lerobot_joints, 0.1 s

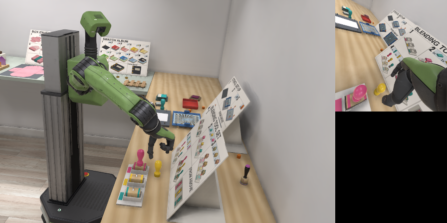R joints -40 127 60 65 94, 524 -480 109, -3 3 -100, 69 72 1, 40, tips 15 9 124, 15 84 125, 6 44 74, -10 40 66. Torso joints 514. Base. Camera 649 -1408 675, -11 92 -39, 98 16 10
{"j1.pos": -40.2, "j2.pos": 127.4, "j3.pos": 60.3, "j4.pos": 65.1, "j5.pos": 94.3, "grip.pos": 42, "thumb_x.pos": 15.0, "thumb_y.pos": 8.9, "thumb_z.pos": 124.3, "index_x.pos": 15.4, "index_y.pos": 84.0, "index_z.pos": 125.4, "middle_x.pos": 6.2, "middle_y.pos": 43.8, "middle_z.pos": 74.4, "ring_x.pos": -9.8, "ring_y.pos": 40.0, "ring_z.pos": 65.9, "t1.pos": 514.1, "forward.pos": 0.0, "left.pos": 0.0, "turn_left.pos": 0.0}

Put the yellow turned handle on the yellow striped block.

{"j1.pos": -40.7, "j2.pos": 127.0, "j3.pos": 60.6, "j4.pos": 66.0, "j5.pos": 90.7, "grip.pos": 34, "thumb_x.pos": 15.0, "thumb_y.pos": 11.9, "thumb_z.pos": 124.3, "index_x.pos": 15.4, "index_y.pos": 80.0, "index_z.pos": 125.5, "middle_x.pos": 6.2, "middle_y.pos": 42.8, "middle_z.pos": 74.4, "ring_x.pos": -9.8, "ring_y.pos": 41.0, "ring_z.pos": 65.9, "t1.pos": 514.1, "forward.pos": 0.0, "left.pos": 0.0, "turn_left.pos": 0.0}
